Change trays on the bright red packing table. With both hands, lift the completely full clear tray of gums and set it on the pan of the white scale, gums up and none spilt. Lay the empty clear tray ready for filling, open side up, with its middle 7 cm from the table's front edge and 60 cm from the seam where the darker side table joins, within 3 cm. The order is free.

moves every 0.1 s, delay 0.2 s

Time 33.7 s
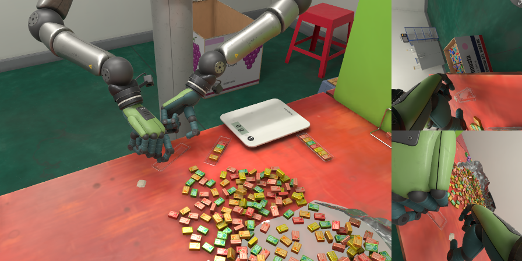C536 R469645411485595471586498450030t516516607i516578608m506543574r490540566l478539559e394590492 L488646431504561421594470482030t515484607i516422608m506457574r490459566l479461559e571578511

R497486497501490498500 L509491498495485488500
R500485498501490499500 L513490498496485489500
R504484500501489499500 L519491498497485489500
R510484502500487499500 L527491497498485489500
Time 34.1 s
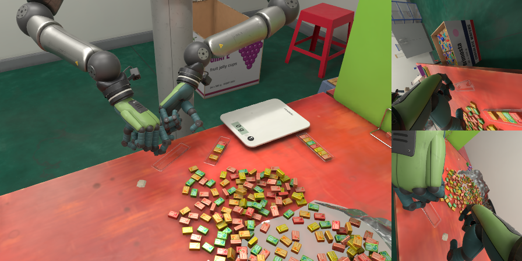C536 R468638409492595471592496462030t516516607i516578608m506543574r490540566l478539559e389585488 L492641430530552420589455504030t515484607i516422608m506457574r490459566l479461559e565588517

R516484505499486499500 L535491496499484489500
R524486509498486499500 L544493495501485491500
R530488511497487500500 L549494495502487494500
R535492514497487500500 L552496495503489496500
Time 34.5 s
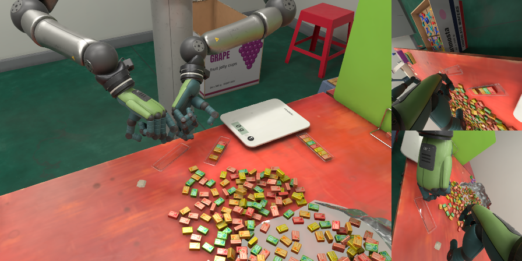C536 R473631410499595469598494480030t516516607i516578608m506543574r490540566l478539559e388580484 L506637429555543429577442525030t515484607i516422608m506457574r490459566l479461559e563589518

R538493516496488500500 L553498496504490498500
R541497519495488500500 L554499496505491501500
R543498519495489500500 L554500496505493503500
R544501520495489500500 L553501496505494505500
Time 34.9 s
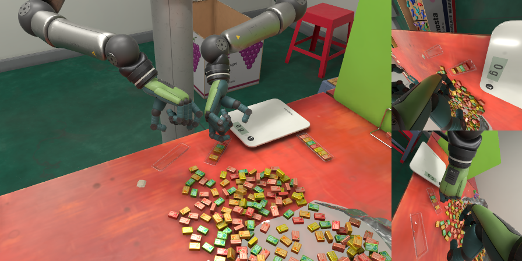C536 R489627417506593464600494500030t516516607i516578608m506543574r490540566l478539559e394581481 L530635428568544442570437534030t515484607i516422608m506457574r490459566l479461559e571587520

R545502521494489500500 L553502496505494507500
R547504523493489500500 L553504496506494509500
R547505523492489499500 L551505496506495511500
R546506523491489499500 L550506496505495514500
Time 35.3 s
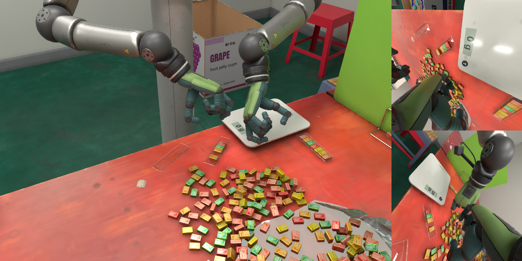C536 R509628426512590457598495517030t516516607i516578608m506543574r490540566l478539559e406584479 L554637426569554452572440536030t515484607i516422608m506457574r490459566l479461559e582582524

R543507522491489499500 L546507497504496516500
R538508520491489498500 L540507498504496517500
R533508517491489498500 L535508498504496518500
R525507514491490498500 L527508499502497519500
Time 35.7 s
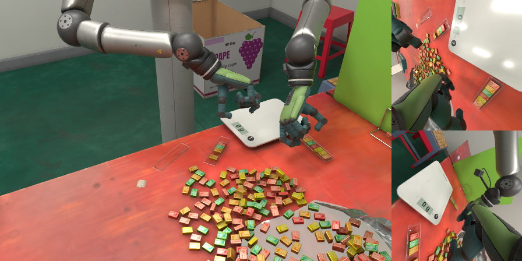C536 R530631435522583449594497535030t516516607i516578608m506543574r490540566l478539559e419587479 L574640425558572462581454537030t515484607i516422608m506457574r490459566l479461559e591577528

R520507511492491497500 L521507499501497519500
R515507510493492497500 L516507500501497518500
R511505507493493498500 L512507499500497516500
R508504505494494498500 L508507500499498514500
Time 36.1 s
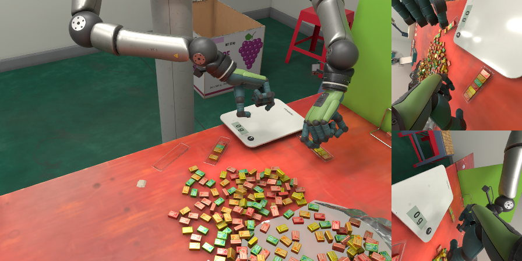C536 R541634441532575443588499548030t516516607i516578608m506543574r490540566l478539559e426588480 L585644425538586467589477540030t515484607i516422608m506457574r490459566l479461559e594575529

R505503503495495498500 L506506500499498512500
R504504502497497498500 L505507500500499508500
R504504502498498499500 L503509500500500505500
L502507500
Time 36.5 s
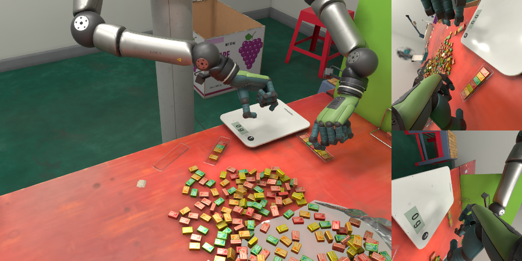C536 R544635442539569439584501555030t516516607i516578608m506543574r490540566l478539559e427588480 L588647425521592467590495544030t515484607i516422608m506457574r490459566l479461559e591577528

hold
R500500500
hold
hold
L499501499
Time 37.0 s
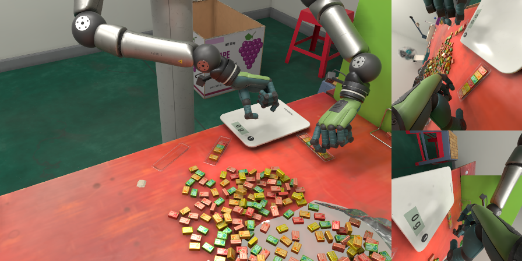C536 R545636443540568439583501556030t516516607i516578608m506543574r490540566l478539559e428588480 L588649425518593467590498543030t515484607i516422608m506457574r490459566l479461559e589578527

L497503498
L496503497
L496503497
L497503497
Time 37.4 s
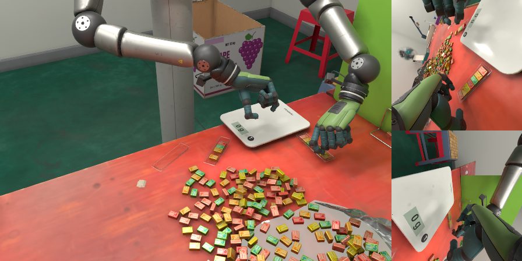C536 R545636443540568439583501556030t516516607i516578608m506543574r490540566l478539559e428589480 L587650424518593467590498543030t515484607i516422608m506457574r490459566l479461559e589578526

L496504497
L496503497
L497504498
L499505499
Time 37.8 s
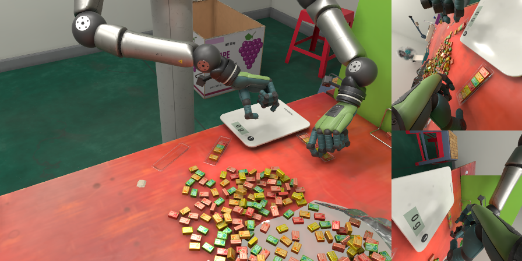C536 R545636443540568439583501556030t516516607i516578608m506543574r490540566l478539559e428589480 L586652423518593467590498543030t515484607i516422608m506457574r490459566l479461559e587578524

L500505500
L500505500
L500506500
L500506500
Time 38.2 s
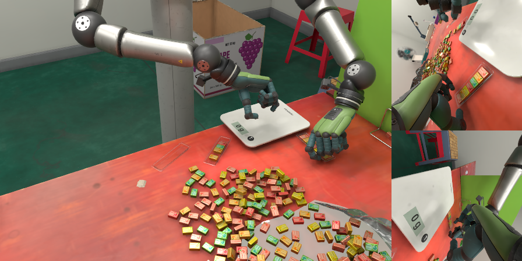C536 R545636443540568439583501556030t516516607i516578608m506543574r490540566l478539559e428589480 L585653423518593467590498543030t515484607i516422608m506457574r490459566l479461559e585579523

L500506500
L500506500
L500505500
L500499501
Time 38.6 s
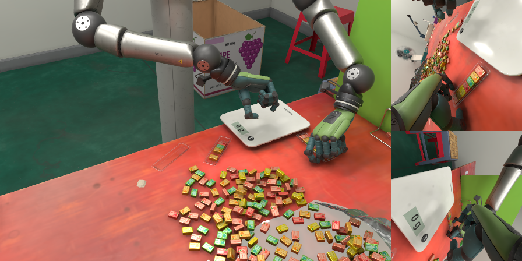C536 R545636443540568439583501556030t516516607i516578608m506543574r490540566l478539559e428589480 L585656423518593467590498543030t515484607i516422607m506457574r490459566l479461559e584579522

L500499501
hold
hold
hold
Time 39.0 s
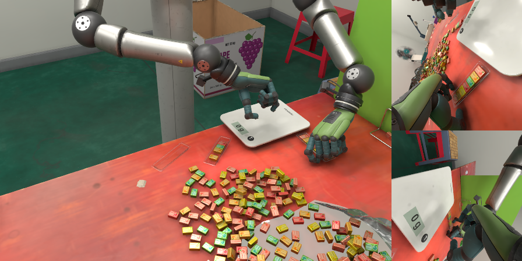C536 R545636443540568439583501556030t516516607i516578608m506543574r490540566l478539559e428589480 L585656423518593467590498543030t515484607i516422607m506457574r490459566l479461559e584579522

hold
Lt501495499i500505500
Lt502489499i501511500
Lt502488500i501512501
Lt501491500i501507500
Lt500503500i500500499
Lt499504499i500501499m500500498r500500498l500500498
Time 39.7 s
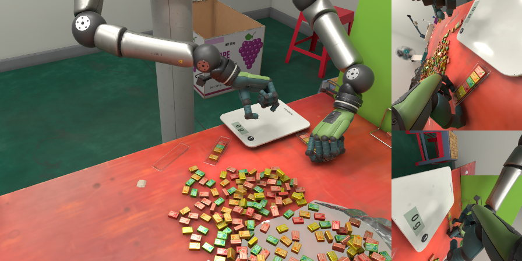C536 R545636443540568439583501556030t516516607i516578608m506543574r490540566l478539559e428588480 L585656423518593467590498543017t517476606i517431608m506457574r490459566l479461559e584579522

Lt499503499i500502499m500500497r500500497
Lm500500497l501500497
Lt501499501i500501501m500500502r500500502l500500502
Lt501496501i500502501
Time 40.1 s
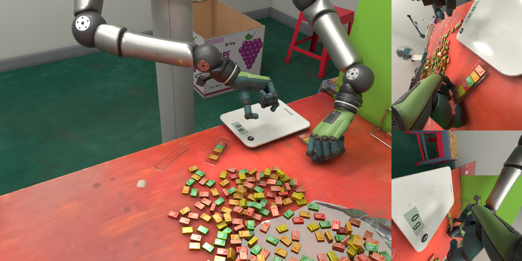C536 R545636443540568439583501556030t516516607i516578608m506543574r490540566l478539559e428589480 L585656423518593467590498543017t516477606i517433607m506457573r490459564l478461558e584579522

hold
R506500499501501500500 L499500499499497499500t500495500
R516500497501502501500 L496499498497493498500t500499499i500502499m500499500l501500500
R525502496502503502500 L494499497497491498500t500499499m500500498r500500498l501500498
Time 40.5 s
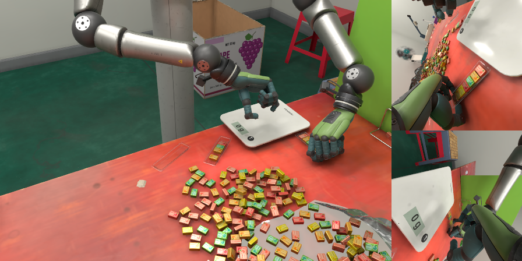C536 R545636443540568439583501556030t516516607i516578608m506543574r490540566l478539559e428589480 L585656423518593467590498543014t517474607i517434608m506457574r490460566l478461560e584579522

R530505496503504502500 L492499497498490499500t501499499i501504499m500500497r500500497
R532509495503505502500 L493499497499492500500m500500497l500500497
R532513496503505502500e540490502 Lt500498499m500500497r500500497
R528516496503505502500e538485499
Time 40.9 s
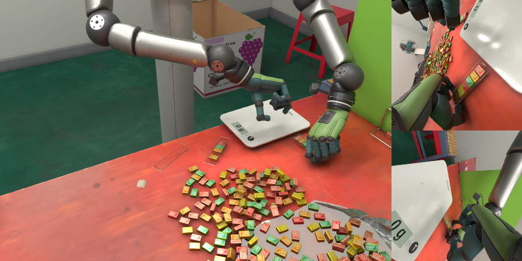C536 R555638441536571440585501552030t516516607i516578608m506543574r490540566l478539559e440588481 L583655421525591466584497554013t517473606i518435608m506457573r491459564l479461558e585581526

R524517496503505501500e536484500 Lm500499498r499499498l500499498
R517517498503504501500e530486502 L500500500
R511515499502503501500e522489502
R506510499501502501500e515492502
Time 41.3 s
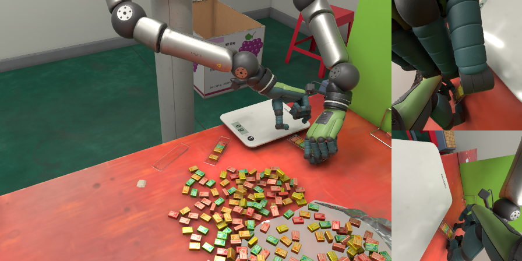C536 R567645439529575441589501545030t516516607i516578608m506543574r490540566l478539559e457582482 L582655421525591467582498557012t517473606i518435608m506457570r490459562l479461556e585582527

hold
R500501500
hold
hold
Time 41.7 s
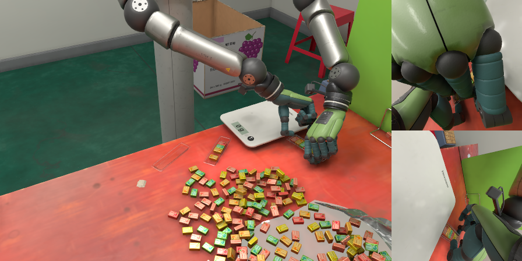C536 R570649439526576441591502542030t516516607i516578608m506543574r490540566l478539559e464578483 L582655421525591467582498557012t517473606i518435608m506456569r490459561l478460555e585582527

R500501500
R499503499
R499505498500501500500
R499505498
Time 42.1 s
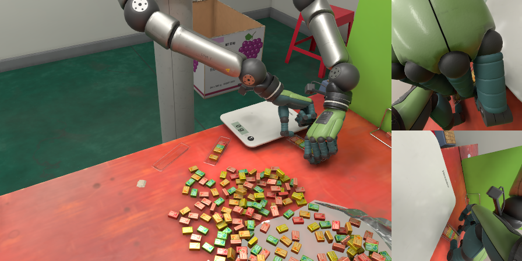C536 R570649439526576441591502542030t516516607i516578608m506543574r490540566l478539559e464578483 L582655421525591467582498557012t517473606i518435608m506456569r490459561l478460555e585582527

R499505498
R498505498500501500500
R498505498
R499506498
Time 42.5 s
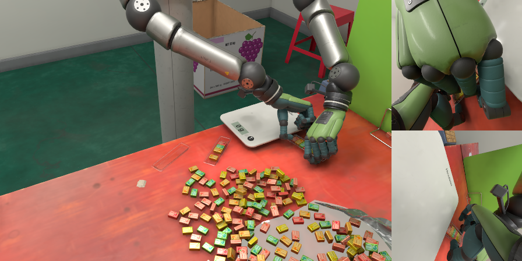C536 R569652438526576441591502541030t516516607i516578608m506543574r490540566l478539559e465579484 L582655421525591467582498557012t517473606i518435608m506456569r490459561l478460555e585582527

R501507499
R501508500
R501508500
R500508500
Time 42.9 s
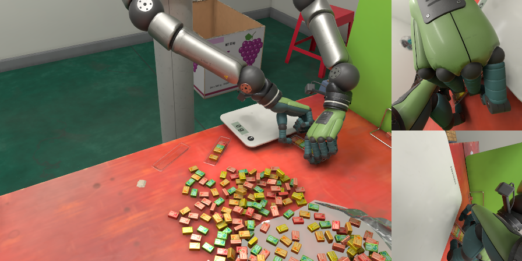C536 R569654437525576441591502541030t516516607i516578608m506543574r490540566l478539559e467579485 L582655421525591467582498557012t517473606i518435608m506456569r490459561l478460555e585582527

R500508501
hold
R499500500
hold
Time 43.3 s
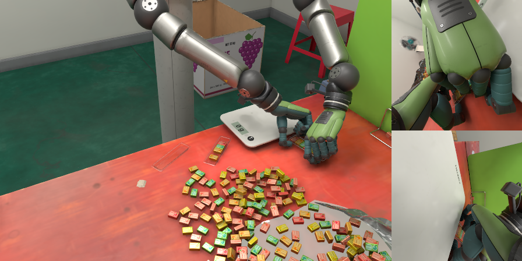C536 R569657437526576440591501541030t515516607i516577607m506543574r490540566l478539559e470579487 L582655421525591467582498557012t517473606i518435608m506456569r490459561l478460555e585582527

R499500500
hold
hold
hold
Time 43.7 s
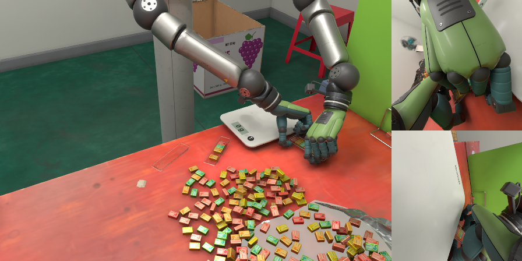C536 R569657437525576441591501541030t516516607i516578608m506543574r490540566l478539559e469579487 L582655421525591467582498557012t517473606i518435608m506456569r490459561l478460555e585582527

Rt501505499i501495500
Rt501510499i501489500
Rt502512499i502488500
Rt501510500i501493500
Rt499494500i500498500
Rt499495499i500498499
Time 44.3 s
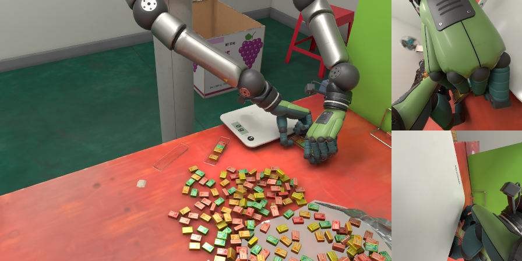C536 R569657437525576441591502541018t517524606i517569608m506543574r490540566l478539559e469579487 L582655421525591467582498557012t517473606i518435608m506456569r490459561l478460555e585582527

Rt499497499i500497499m500500497r500500497l501500497
hold
Rm500500497r500500497
Rt501502500i500498500m500500497r500501498l500501498
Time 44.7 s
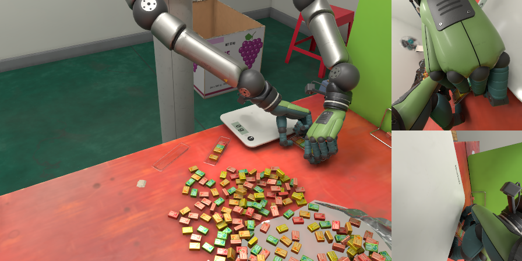C536 R569657437525576440591502541020t516521606i517567607m506544573r490540565l478539559e469579487 L582655421525591467582498557012t517473606i518435608m506456569r490459561l478460555e585582527

Rr500501498
hold
Ri500497500m500500499
R500496500 L500495500
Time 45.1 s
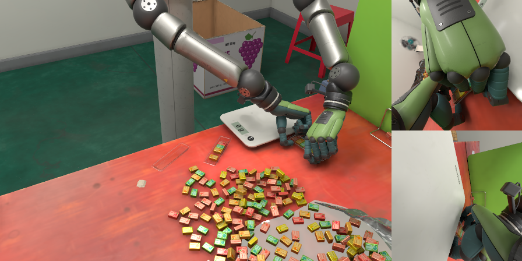C536 R569657437525576441591502541018t517522606i517567607m506544569r490541561l479540555e469579487 L582655421525591467582498557012t517473606i518435608m506456569r490459561l478460555e585582527

R499486501 L500486500
R498476502 L499476502
R497468504e476494480 L497468504
R493465510e472495479 L494465511
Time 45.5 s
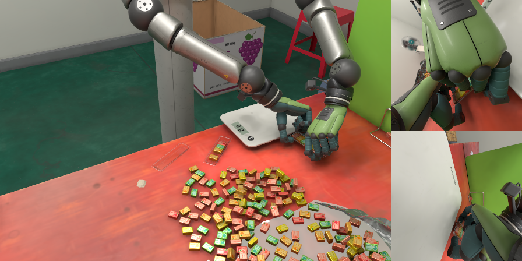C536 R569653438525576441591502541018t517522607i517567608m506544568r490541561l478540555e466579485 L582651421525591467582498557012t517473606i518435608m506456569r490459561l478460555e587581528

R487467519e467499483 L488467520
R481471528e464503487 L482472528
R478479533500501500500e465510496 L478480534i500504498m500500499r500500499
R477490536e468517505 L477490537t500498500l500500499
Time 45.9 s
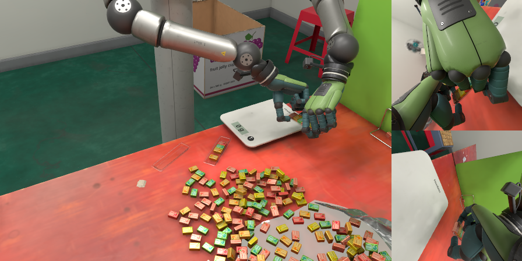C536 R565638444526576441591502541018t517522607i517567608m506544568r490541561l478540555e454578476 L578637428526591467582498557012t517473606i518435608m506456569r490459561l478460555e596577536

R476497538500501499500t499502499i501496498r500500499e471520510 L476498539m500500498r500500498
R477506537t499503499i501495498m500500499l500500499e474521514 L476507537m500500498r500499498l500499498
R479516534t500504499r500501498e478522518 L478516534t500498499
R483523527i500498500m500501498l500500499 L483524528m500500499
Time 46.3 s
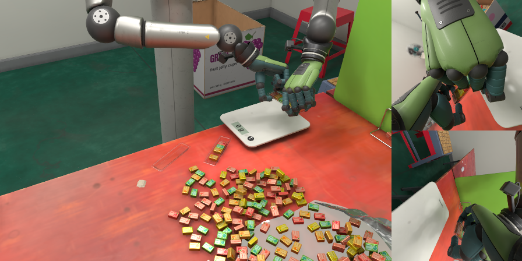C536 R554634460525576440591501541016t516523606i518564607m506544568r490541561l478540555e439584477 L568633444526591467582498557013t518473607i518435608m506456567r490459560l478460554e602576549

R489527518t501502500i500498500 L489528518
R494528510t500501500m500501500 L494528510
R498524504m500500501r500500501 L497524504t499499499i500503499l501500501
R500516501t500500499 L499516501m500500501r500500501l501501501
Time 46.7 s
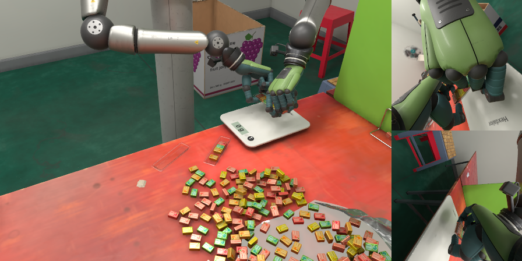C536 R548645471525576440591501541014t517526606i518564607m506545566r490542559l478540554e432592485 L561643455525591467582498557013t518473607i518435608m506456566r490458558l478459553e602579558

Rm500499501l501500501
Lt500499499m500500502r500501501
R500500500
hold
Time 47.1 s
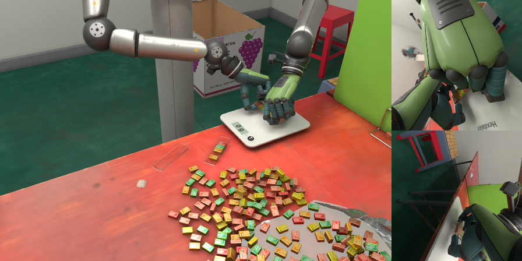C536 R547650471525576440591501541014t517525606i518564607m506544568r490542560l479540554e432595488 L561649455525591467582498557013t517473607i517435608m506456567r490458559l479460554e600582558

R500501500 L500501500
R500503500 L500504500
R500505500 L500506500
R500506500 L500506500
R500506500 L500505500
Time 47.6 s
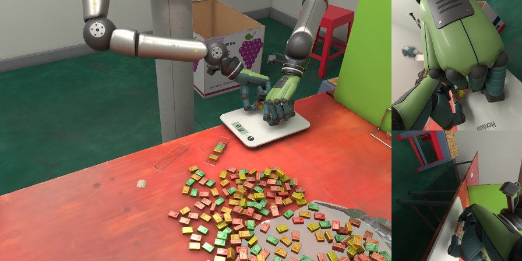C536 R547651471525576441591501541014t517525606i518564607m506544568r490542560l479540555e432595488 L561650455525591467582498557013t518473607i517435608m506456568r490459560l479460554e600582558

R500506500 L500505500
R499500500 L500499500
hold
hold
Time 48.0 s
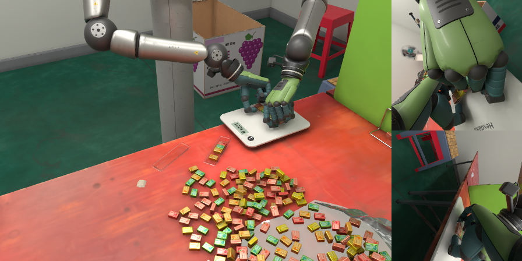C536 R548652471526576440591501541014t517525606i518563607m506544568r490542560l479540555e432595489 L561651455525591467582498557013t518473607i518436607m506456568r490459560l479460554e599583558

R500500500
L500500500
hold
Ri500499500 Li500502499
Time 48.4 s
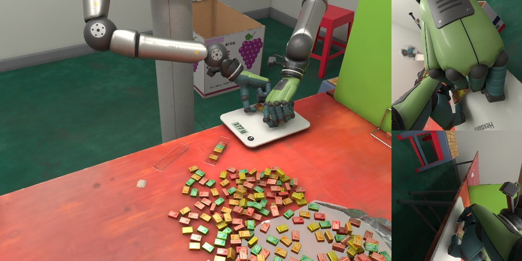C536 R547652471525576441591501541014t517525606i518564607m506544568r490542560l479540555e432595489 L561651455525591467582498557013t518473607i518435608m506456568r490459560l479460554e599582558

Lt500499500i500501500
Rt500499500i500501500 Lt500501500i500499500
Rt500498500i500502500 Lt500502500i500499500
Rt500497500i500503500 Lt500503500i500498500
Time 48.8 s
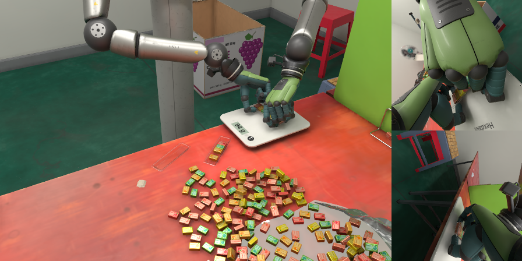C536 R547652472525576441591501541014t517525606i518564607m506544568r490542560l479540555e432595489 L561651455525591467582498557013t518473607i517435608m506456568r490459560l479460554e599582558

Rt500497500i500503500 Lt500503500i500497500
Rt498493501i498511500m500500502r500499502l500500501 Lt499507500i499492500m500500502r500500502l500500502
Rt498491504i498515500m500500504r500498503l500499502 Lt498510501i499489500m500501504
Rt499494503i498515500m500500505r500498503l500498503 Lt498507500m500501505l500500503
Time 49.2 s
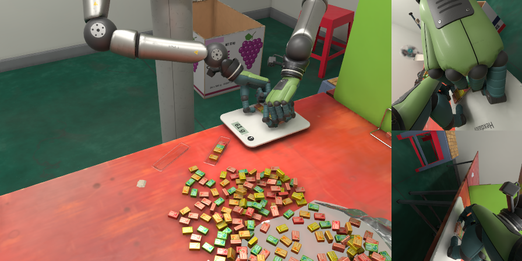C536 R547652471525576440591501541019t517521606i518567607m506544568r490542560l479540555e432595489 L561651455525591467582498557018t518477607i517432608m506456568r490459560l479460554e599582558

Rt500498501i499505500m500500504r500499503 Lr500500502
Ri500499500l500500502 Lm500500502r500500502
Rr500500502 Lr500500502l500500502
Rt501499499i500498500m500500501 Lm500500501r500500502
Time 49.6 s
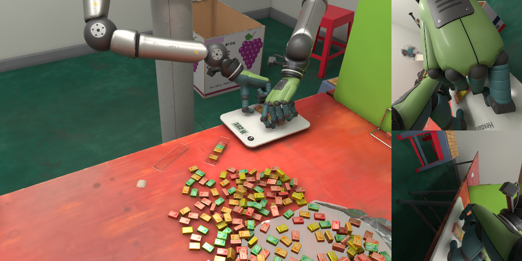C536 R547652472525576440591502541033t515515609i516581607m506544573r490540564l479538558e432595489 L561651455525591467582498557031t516485607i516422608m506457573r490459563l478460557e599582558

Rl500500501 Lr500500502
Ll501501501
Rt501500500 Lr500501501
Lr500501501
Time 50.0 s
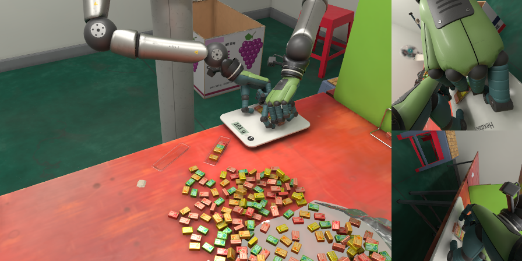C536 R547652471525576440591502541032t515514608i516579607m506544574r490540566l478539559e432595489 L561651455525591467582498557031t516485607i516422608m506457574r490459565l478460559e599582558

R500497500t501495507i499504507 L500497500t499504506i498495506
R500490500t500493509i499505509 L500490500t499505507i499495508
R499482500t499495507 L501482501i499495507
R497475500t499499502 L502475502t500502503
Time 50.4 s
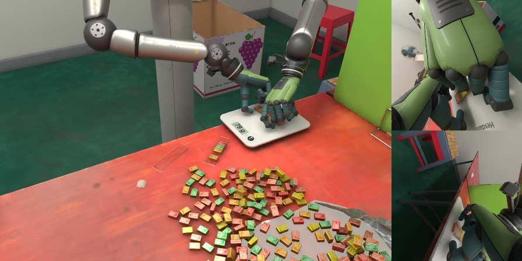C536 R547651472525576441591502541036t516512611i515581612m506544574r490540566l478539559e432595489 L561650455525591467582498557034t515487610i515419612m506457574r490460566l479461560e599582558

R494470501 L505470503t500501502
R488466502 L510466507
R480465503 L516464511
R474465504 L522465514
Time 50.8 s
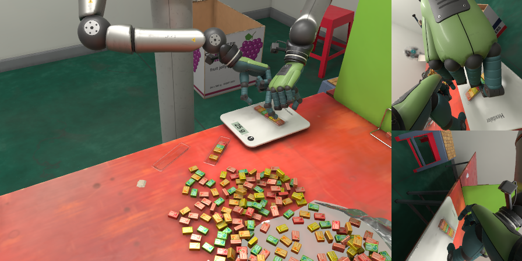C536 R545640472525576440591501541039t515509616i515584616m506544574r490540566l478539559e430593485 L562639456525591467582498557039t515490615i515415616m506457574r490460566l479461560e603578559

R470470505 L525470516
R470476506 L525476517
R474482505 L522482515
R478486503 L519486512
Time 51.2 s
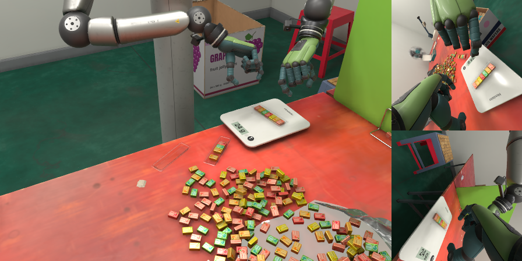C536 R534625474526576441591501541039t515509615i515584616m506544574r490540566l478539559e419589481 L572624463526591467582498557039t515490616i515415616m506457574r490460566l479461560e611567566

R484490502 L514490509
R492496501 L507495505
hold
hold
